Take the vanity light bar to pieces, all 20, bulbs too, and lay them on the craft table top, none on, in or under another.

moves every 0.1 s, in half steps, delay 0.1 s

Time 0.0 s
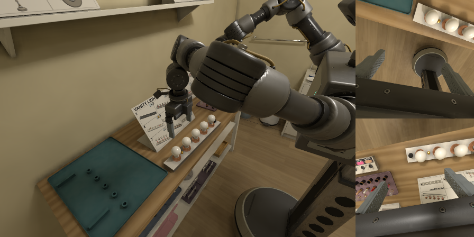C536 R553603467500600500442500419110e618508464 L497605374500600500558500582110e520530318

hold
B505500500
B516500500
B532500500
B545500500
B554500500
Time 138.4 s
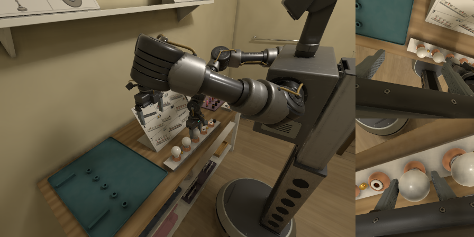C536 R516666431500600500427500432062e553567471 L465605397500600500558500582110e487529340

R500500500500606500500
R500500502500612500500
R500500500500614500500e502524506
R500500500500614500500e502514504
R502500500500616500500e500502500 Le498494500
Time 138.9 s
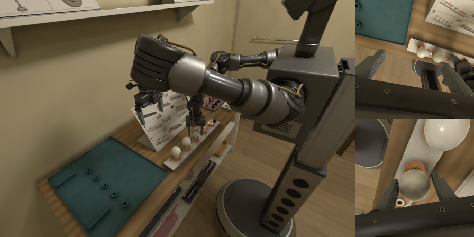C536 R516666431500600500401500513062e553574473 L465605397500600500558500582110e487529340

R502498500500616500500e502500502
R500498500500614500500e500498500
R500502500500614500500e500502500 Le496502500
R498498500500616500500e500502500
R500498500500616500500e500498500
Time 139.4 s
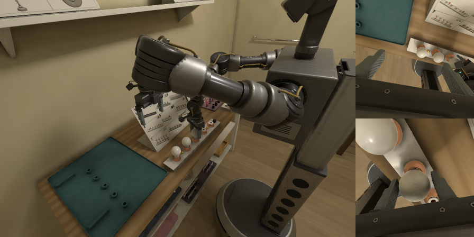C536 R516666431500600500458500591062e553575474 L465605397500600500558500582110e488529340

R502504500500616500500e500498498 Le496500500
R500498500500614500500e500496500
R500500498500614500500e500498498
R502500498500614500500e500504500 Le498500500
R500496500500614500500
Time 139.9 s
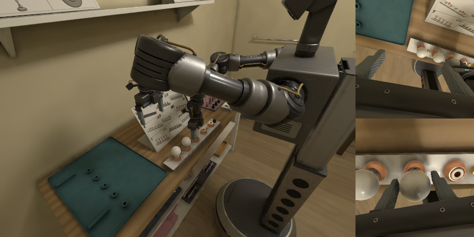C536 R516666431500600500556500583062e553575474 L465605397500600500558500582110e487529340

R502500502500616500500e500500500
R504504502500616500500e500498500
R500500502500614500500e498492498
R500500500500614500500e500502500
R500498500500614500500
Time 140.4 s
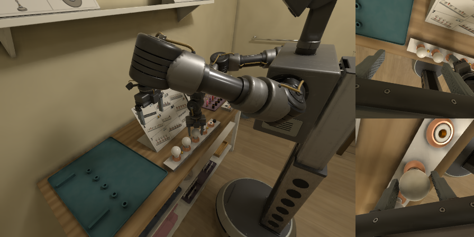C536 R516666431500600500600500497062e553575474 L465605397500600500558500582110e487528340

R502498498500616500500e500496498
R502500500500616500500e500490498
R500500502500610500500e498490498
R502502500498602500500
R498496502498578500500e500496500
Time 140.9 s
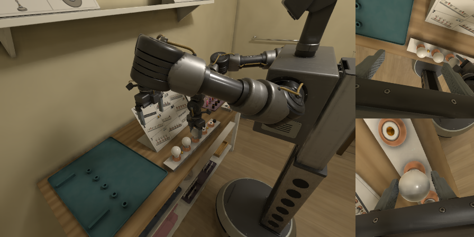C536 R517667431500600500551500414062e553575474 L465605397500600500558500582110e487529340

R500500500500554500500
R500500500500528500500
hold
hold
hold
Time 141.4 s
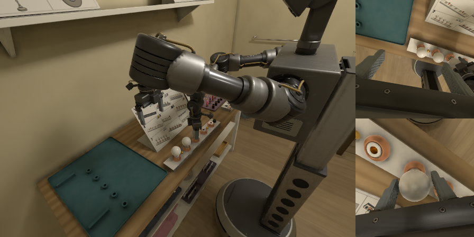C536 R516666431500600500511500401062e553575474 L465605397500600500558500582110e487528340

R500498502500500500496
hold
hold
R500500500500500500496
hold
R502500500500500500496
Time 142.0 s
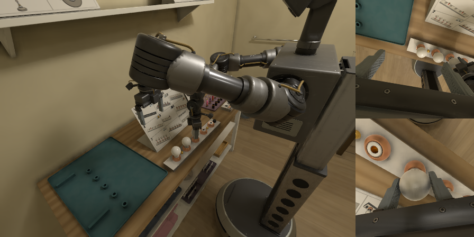C536 R516666431500600500511500401054e553575474 L465605397500600500558500582110e487528340

hold
R502500500500500500496
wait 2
R500500500500496500500
R500500500500484500500e498488496
R500500500500466500500
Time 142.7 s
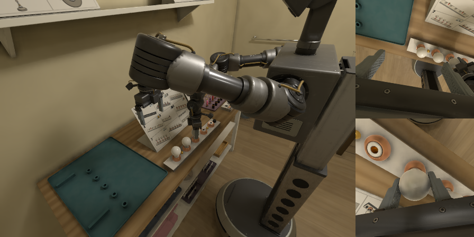C536 R516666431500600500512500401051e553575474 L465605397500600500558500582110e487528340

R500500500500436500500
R500500500500412500500
R500500500500394500500
R500500500500388500500
R500500500500386500500
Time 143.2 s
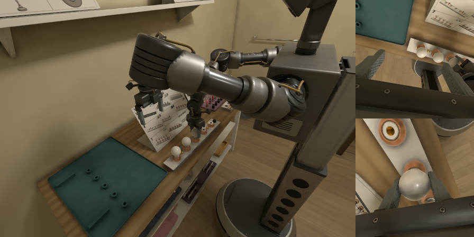C536 R516666431500600500566500425051e553570472 L465605397500600500558500582110e487528340

R502500500500384500500e498482494
R502500500500386502500e500494498
R500500500500384502500e500502500 Le502502500
R500500500500386500500e500502498
R500500500502386500500e500502500
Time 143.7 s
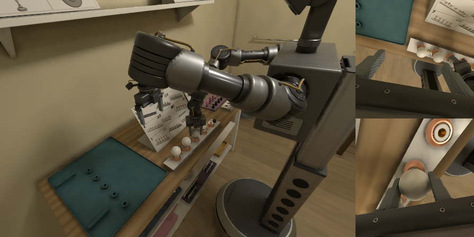C536 R516666431500600500599500516051e553566471 L465605397500600500558500582110e486527340

R500500500500384500500e500500500
R500500500500384500500e500502500
R498500502500384500500e500500500
R500500500500384502500e500500500
R500500500500386502500e500500502
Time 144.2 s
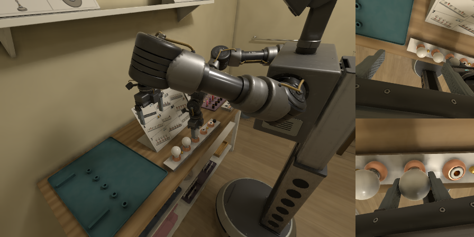C536 R516666431500600500539500592051e553566471 L465605397500600500558500582110e487528340

R500500500500386500500e500498500 Le502498500
R500500500500386500500e500500500
R500500500502382500500e500500500
R500500500500384500500e500500498
R500500502500386500500e500500500
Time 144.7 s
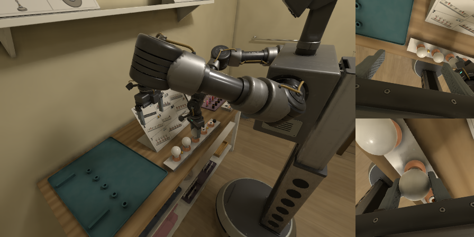C536 R516666431500600500443500582051e553566471 L465605397500600500558500582110e487528340

R498500502500384500500e500498500
R500500500500384502500e500500500
R498500500500384502500e500500500
R498500500500386502500e500498500
R498500500500390502500e500502500
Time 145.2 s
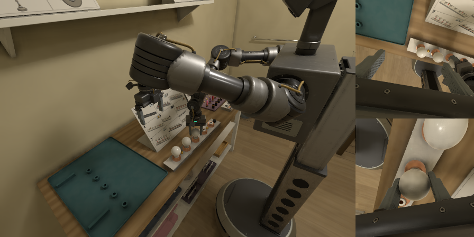C536 R516666431500600500400500495051e553566471 L465604397500600500558500582110e487527340

R498500500500398502500e500502502 Le504506500
R498500500500420500500e500502500
R500500498500446500515
R500500500500472500511
hold
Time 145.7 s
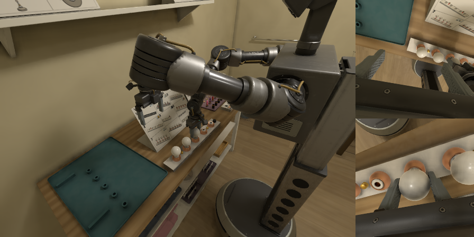C536 R516666431500600500432500427051e553566471 L465605397500600500558500582110e487528340

hold
hold
hold
R500500500500504500500
R500500500500516500500
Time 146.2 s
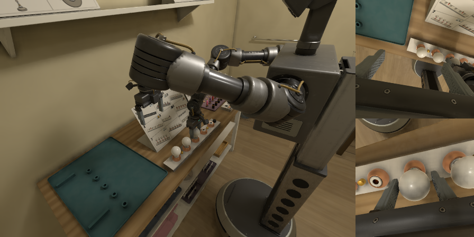C536 R516666431500600500435500424062e553566470 L465605397500600500558500582110e487528340

R502500500500534500500
R502500500500562500500
R500500500500588500500
R500500500500606500500
R500500500500612500500
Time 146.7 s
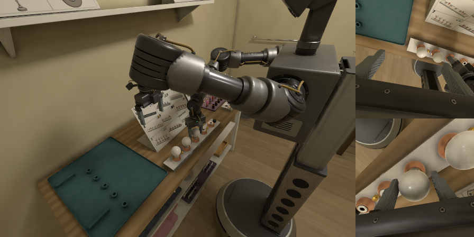C536 R516666431500600500407500464062e553569472 L465605397500600500558500582110e487528340

R500500500500614500500
R502500500500614500500e502518506
R502500500500616500500e500502502
R502500500500614500500
R502500500500614500500e500500500
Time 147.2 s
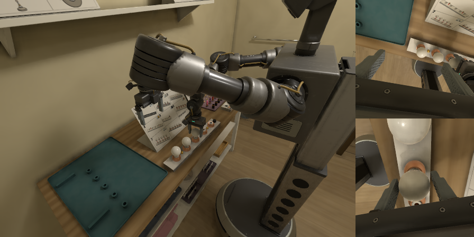C536 R516666431500600500420500560062e553574474 L465605397500600500558500582110e487529340

R502500500500616500500e500496500
R500500500500614500500e500492498
R502500500500614500500e500498500
R500498500500614500500e500496500
R500502500500614500500e500504500
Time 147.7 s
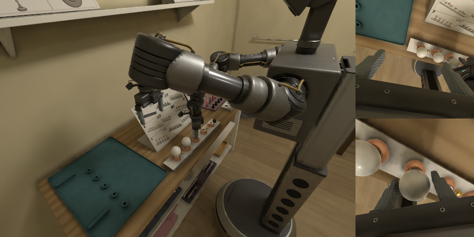C536 R516665431500600500509500600062e553574474 L465605397500600500558500582110e486528340

R500500500500614500500e498500498
R498498500500616500500e500500498
R500500498500614500500e500502498
R502500498500614500500e500500500
R502500500500614500500e500502502
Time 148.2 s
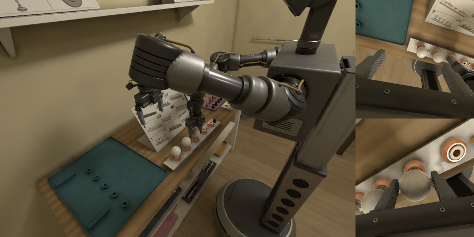C536 R516666431500600500589500545062e553574474 L465605397500600500558500582110e486528340

R500498502500614500500
R498498502500614500500
R500500502500616500500
R502500500500614500500
R502500500498614500500
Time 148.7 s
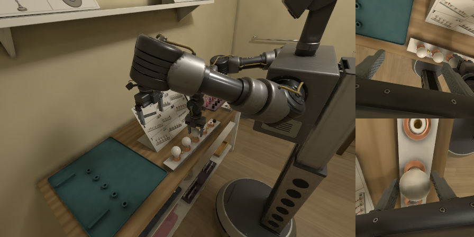C536 R516665431499600500586501449062e554579474 L465605397500600500558500582110e487529340

R500500500498610500500e495450492
R500500500500602500500
R502498502502580500500e495460492
R504502498498552500500
R500498502500526500500
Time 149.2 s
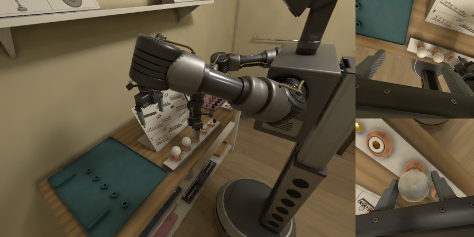C536 R516666431499600501519501402062e553575473 L465605396500600500558500582110e486528340

hold
hold
hold
hold
R500500500500500500496
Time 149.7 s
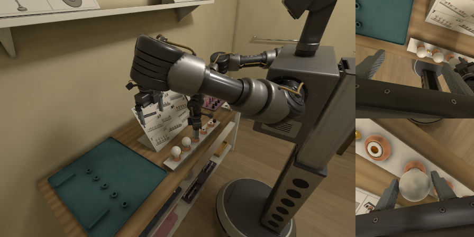C536 R516666431500600500512500401062e553574474 L465605397500600500558500582110e487529340

hold
R500498500500500500496
hold
R500500500500500500496
hold
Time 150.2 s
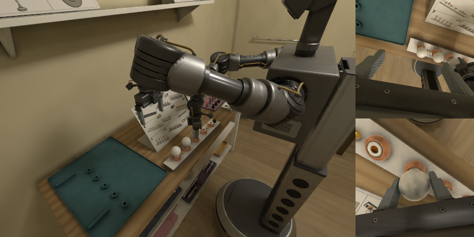C536 R516665431500600500512500401051e553574474 L465605397500600500558500582110e487529340

R500500500500500500496
hold
R500500500500492500496
R500500500500476500500e500488498
R502500500500452500500 Le500494500
R500500500500426500500
R500500500500404500500
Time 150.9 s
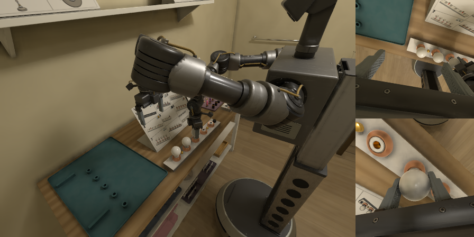C536 R516665431500600500527500404051e553572473 L465605397500600500558500582110e487529340

R500500500500392500500
R500500500500388500500
R500500500500388500500e499484492
R500500500500390500500e500494496 Le498500500
R500500500500388502500e500498498
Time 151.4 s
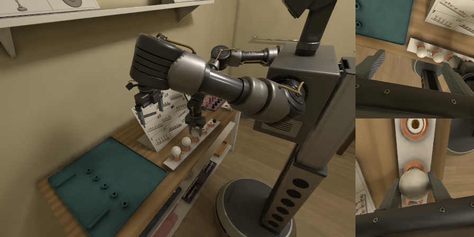C536 R516665431500600500593500464051e553566471 L465605397500600500558500582110e487528340

R500500500500388502500e500500500 Le502508500
R500500500500388500500e500500500
R500500500500386500500e500504500
R498500500500386500500e500502500
R498500500500386502500e500500500
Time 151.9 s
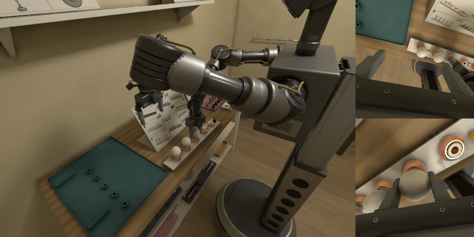C536 R516665431500600500582500558051e553566471 L465605397500600500558500582110e487528340

R500500500500388502500e500500502
R498500500500392500500e500498502
R500502500500394500500e500504500
R500500500500408500500e500500502
R500500500500432500500
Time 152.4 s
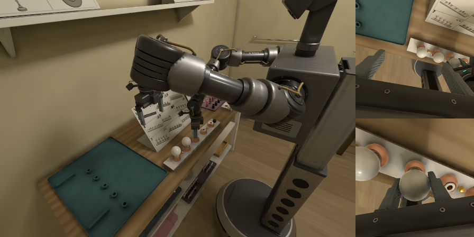C536 R516665431500600500499500600051e553566471 L465605397500600500558500582110e487529340

R502502500500460500500
R502500500500484500500
hold
hold
R500498500
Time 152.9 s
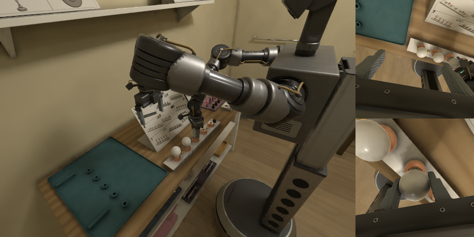C536 R516665431500600500466500594051e553565470 L465605397500600500558500582110e487529340

hold
R500496500
R500496500
R500496500
R502496500
hold
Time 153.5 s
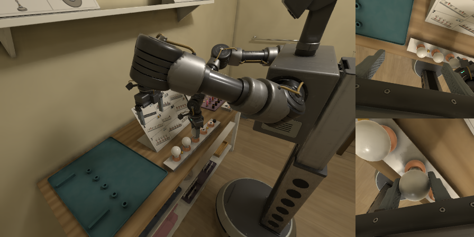C536 R516665431500600500466500594051e553564470 L465605397500600500558500582110e487529340

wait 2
R500496502
R500492502
R500484500
R500476500
R500468502
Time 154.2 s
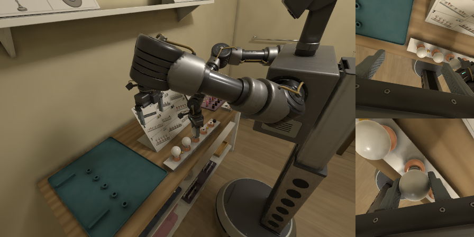C536 R516663431500600500466500594051e553563471 L465605397500600500558500582110e487529340

R504464506500502502500
R511464521498508506500
R522466538497514510500
R536472559495520514500
R547478569495524516500
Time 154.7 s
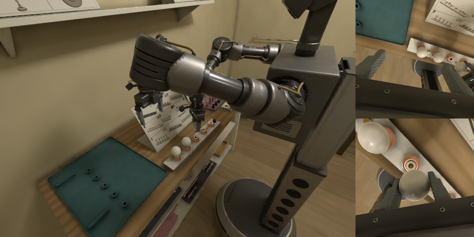C536 R518654435496600499471500596051e555557479 L465605396500600500558500582110e487529340

R551482578495526518500
R547484575497526520500
R543486577499528520500
R541488577499528520500
R539494581501528522500
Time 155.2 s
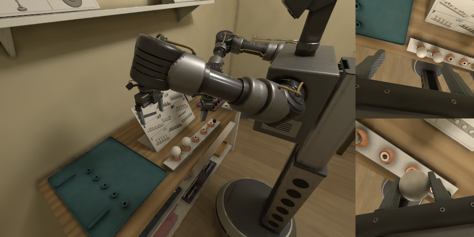C536 R530650454479598498494500600051e566553504 L465605397500600500558500582110e487529340

R536502583502528524500
R534506585502526524500
R530504582504526524500
R528504584504528522500
R528506584506528522500
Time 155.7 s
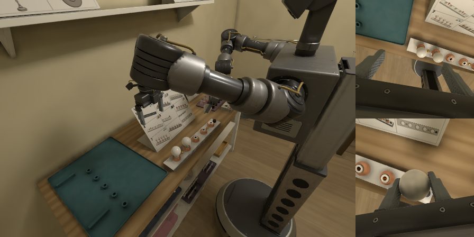C536 R539649475459591507518500598051e578555521 L465605397500600500558500582110e487529340

R524510582508526525500
R517512577510526525500
R499514570510524525500e504522506
R486518565510524525500
R476520562512524525500
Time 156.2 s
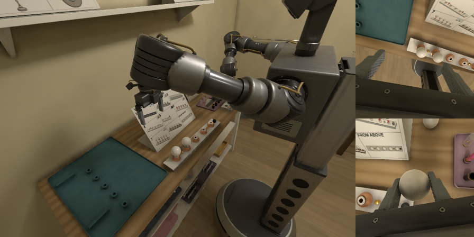C536 R543652495445580524540500592051e585560529 L465605397500600500558500582110e487529340

R472518560514524525500
R468518560516524523500
R466518560517522521500
R462526560515520519500
R456534557513516517500e493540491
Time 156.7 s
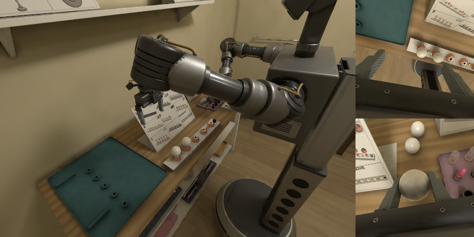C536 R536657510437564545558500582051e579569524 L465605397500600500558500582110e487529340

R450546559511514515500e509538509
R446550556511510513500e517532513
R452548551509506511500e513528509
R462544535505502508500e502524498
R475538520504500504500e498522496
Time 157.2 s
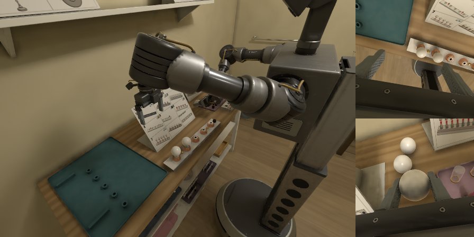C536 R524668525436550558567500574051e580579525 L465605397500600500558500582110e487528340

R483532509502500502500e498520494
R492532503502500502500
R496530502e497520492
R498520500
R500512500e506512504
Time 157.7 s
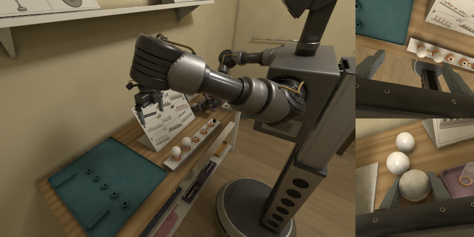C536 R520677528435547560567500574051e579585523 L465605397500600500558500582110e487528340

R500506498
Re509506509
R500502500
hold
hold
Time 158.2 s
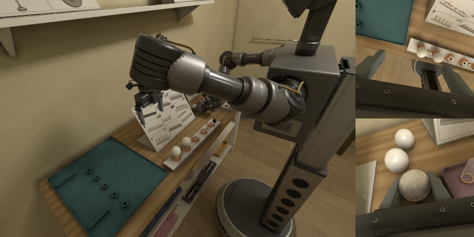C536 R520678528435547560568500574051e581587524 L465605397500600500558500582110e487528340

hold
R500502498498500500514
hold
hold
hold
hold
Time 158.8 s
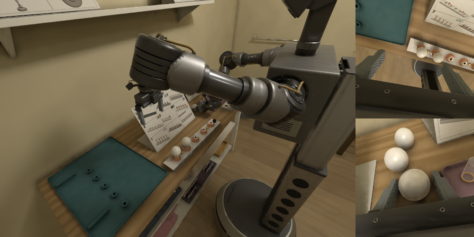C536 R520679528435547559567500574065e581587524 L465605397500600500558500582110e487528340

hold
R500494500
R502488498498500498500
R504480496496500496500
R506474496494500494504e528488528
R508468497493500491500
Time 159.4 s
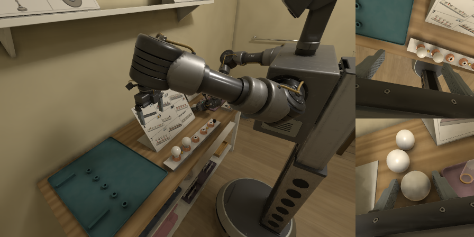C536 R520676527436549559567500574065e582585526 L465605397500600500558500582110e487528340

R511466493491500489496
R515466487485498485500
R519466481481496479496
R524464478478496474500
R526464476476498472497
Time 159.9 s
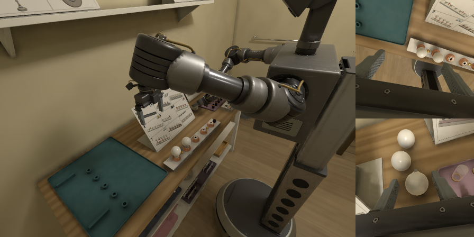C536 R524667524442564550566500575064e591582534 L465605397500600500558500582110e487528340

R530468474476502472500
R534474470476506472500
R534486466476512472500e481464491
R533490462476516474496e473458482
R533494458476518474500e469454478
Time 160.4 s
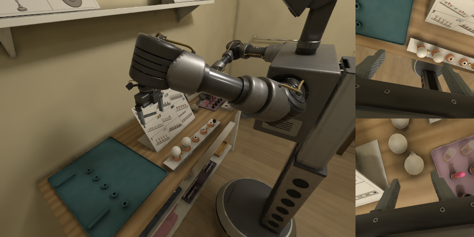C536 R532661517462585536569501572057e592573535 L465605397500600500558500582110e487528340

R535496458476520474500e475456480
R535496458474520476500 Le502504500
R535494460473520478495e496480496
R535498462473522480500e496480496
R527492462477524484500e493470491
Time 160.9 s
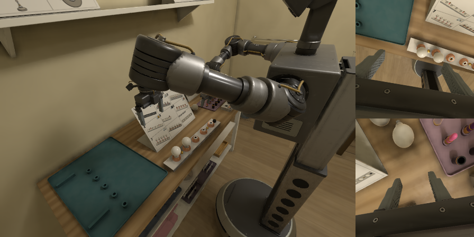C536 R541660506485597520581500559052e587566532 L465605397500600500558500582110e486529340

R523500461481528489500
R519504461487532491500
R515504463488536493500
R512508465490536495497
R512508465492538497507
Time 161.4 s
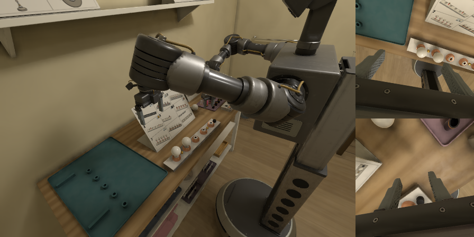C536 R546660497497600509594500535052e585563530 L465605397500600500558500582110e487528340

R510506465494538500505
R511506463492538499500
R511506463492538499500
R510508465492538499500
R510508467494536500500
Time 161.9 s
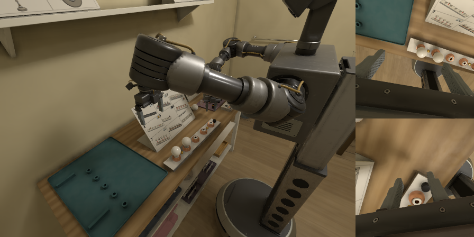C536 R549662488499600503600501501047e583568529 L465605397500600500558500582110e487528340

R510512471494538500500
R510512475496538500497
R510514477498538500507
R508514476500538500500
R507514478500538500500
